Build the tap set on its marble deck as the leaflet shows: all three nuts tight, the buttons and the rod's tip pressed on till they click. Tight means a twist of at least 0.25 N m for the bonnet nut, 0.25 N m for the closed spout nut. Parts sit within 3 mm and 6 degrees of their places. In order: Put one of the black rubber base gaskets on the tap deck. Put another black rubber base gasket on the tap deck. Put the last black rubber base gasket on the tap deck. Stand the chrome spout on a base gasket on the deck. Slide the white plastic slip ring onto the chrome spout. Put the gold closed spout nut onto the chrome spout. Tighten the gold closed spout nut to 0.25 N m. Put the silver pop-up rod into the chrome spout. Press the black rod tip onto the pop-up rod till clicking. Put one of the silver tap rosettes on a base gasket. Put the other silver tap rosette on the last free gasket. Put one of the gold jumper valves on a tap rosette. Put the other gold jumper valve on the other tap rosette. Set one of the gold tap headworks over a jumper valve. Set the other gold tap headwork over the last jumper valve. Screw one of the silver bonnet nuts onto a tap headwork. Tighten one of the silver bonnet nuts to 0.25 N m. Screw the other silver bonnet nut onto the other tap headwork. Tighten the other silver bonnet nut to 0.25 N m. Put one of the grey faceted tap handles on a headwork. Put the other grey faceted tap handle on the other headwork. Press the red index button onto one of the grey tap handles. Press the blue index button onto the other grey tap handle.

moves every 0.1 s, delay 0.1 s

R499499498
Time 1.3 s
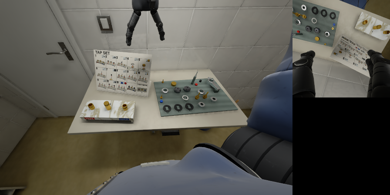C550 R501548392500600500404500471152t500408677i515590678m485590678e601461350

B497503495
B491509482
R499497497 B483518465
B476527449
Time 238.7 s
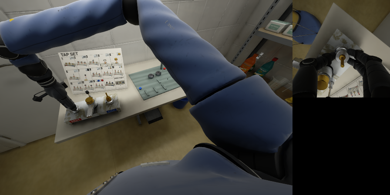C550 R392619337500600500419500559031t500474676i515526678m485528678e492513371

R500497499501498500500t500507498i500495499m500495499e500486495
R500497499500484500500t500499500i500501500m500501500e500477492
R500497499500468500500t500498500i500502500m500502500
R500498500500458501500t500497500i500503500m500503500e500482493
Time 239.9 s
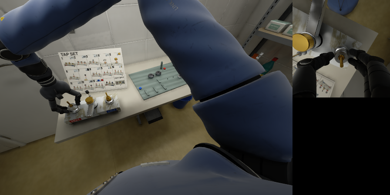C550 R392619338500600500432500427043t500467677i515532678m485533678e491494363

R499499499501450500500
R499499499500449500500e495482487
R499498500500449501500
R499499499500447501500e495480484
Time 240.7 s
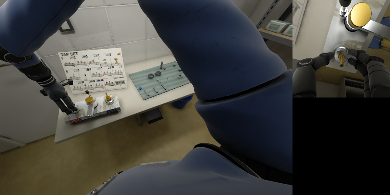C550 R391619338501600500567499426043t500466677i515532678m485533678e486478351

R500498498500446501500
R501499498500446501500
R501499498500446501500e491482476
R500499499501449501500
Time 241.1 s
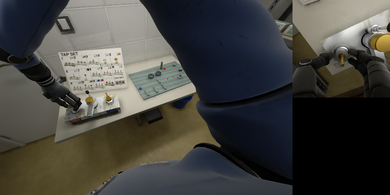C550 R391619338500600500600500495043t500466677i515532678m485533678e483470342

R500498498501452501500e493490485
R501499498500455500500e498499498
R501499500500456500500e501502502
R501499499500457500500e502505506
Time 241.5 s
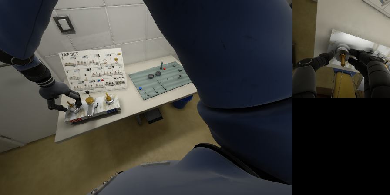C549 R391619338500600501579499561044t500466677i515532678m485533678e481465335

R501498498500457501500
R501499498500457501500e500500501
R501499499500456500500t500502500i500498500m500498500e499501501
R501499499500456500500t500505500i500495500m500495500e499503502
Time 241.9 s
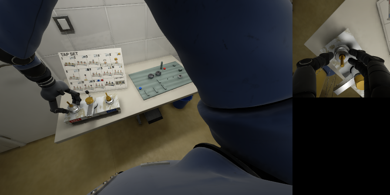C550 R391619337500600500529500596044t500466677i515532678m485533678e481464334

R501499499500456500500m500495500e500501501
R501499498500460500500t500505500i500495500m500495500e501503503
R500499499500476500500t500505500i500499500m500500499
R500499498t500505500m500500499
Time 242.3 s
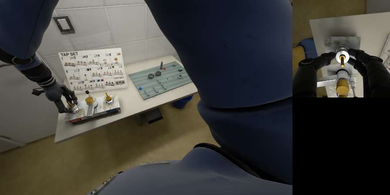C550 R392619337500600500468500595036t500471677i515529679m485529678e481464334

R500499498t500504499i500495499m500496499
Rt500510496i500489497m500489498
R500499499500505500500t500517494i500483495m500483496
R499499499500524500500t500519492i500482494m500482495
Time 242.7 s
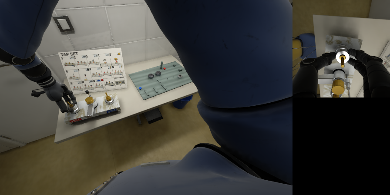C549 R392619337500600500461500592033t500473677i515529679m485529678e481464334

R499498499500543500500t500519493m500482495
R499498499500553500500
R499498499500554500500i500483495
R500498499500555500500
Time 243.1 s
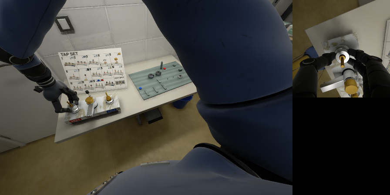C550 R391619337500600500510500600031t500474676i515527678m485528678e484469341

R500498499500555499500
R500498499500554499500e505521520
R500498499500554500500
R501498499500554500500
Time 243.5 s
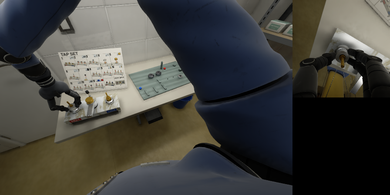C550 R391619337500600500578500563031t500474676i515527678m485527678e486478350

R501498499500555499500
R501497499500555499500e503522516
R501498499500554500500
R501498498500553500500
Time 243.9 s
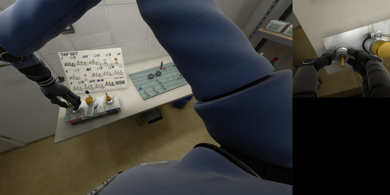C550 R391619338500600500600500490031t500473676i515527678m485527678e488487358

R501497498499553499500e503520512
R501497498499552499500t500521492i500485495m500486495
R501497498500552499500
R501497498500551499500
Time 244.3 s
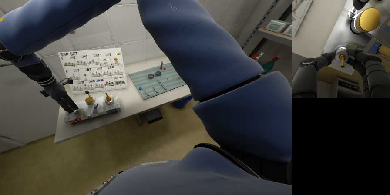C550 R391619338500600500565500424030t500473677i515526678m485526678e490496364

R501497498500551499500
R501497497500551500500e502519509
R501497497500551500500
R501497497499552500500
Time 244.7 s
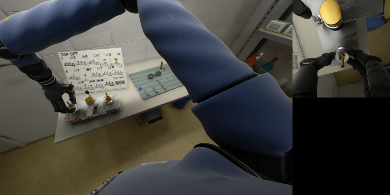C550 R392619338500600500497500400030t500473677i515526678m485526678e491504368

R501497497499552499500e501518507
R501497497499553499500
R500497497500550499500
R500497497500548500500e500513504
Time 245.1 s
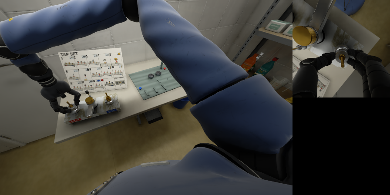C550 R392619338500600500430500429030t500473676i515526678m485526678e492512371

R500497497500546500500e501496499
R500497497499548500500e501495499
R500497497499550500500
R499497497499549500500e500510503
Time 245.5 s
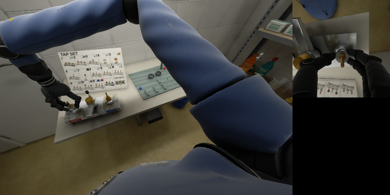C550 R392619338500600500400500491030t500473676i515526678m485527678e492513371

R499497497500547500500e499496498
R499497497500539500500e499492497
R499497498500521500500
R500497499500507500500
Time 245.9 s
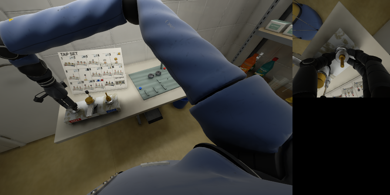C550 R392619337500600500415500553030t500474676i515526678m485527678e492513371

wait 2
Rt500519493i500485495m500486496
Rt500513495i500490497m500490497
R500497498500501500500t500505498i500496499m500496499e501498500
Rt500499500i500501500m500501500e500491497
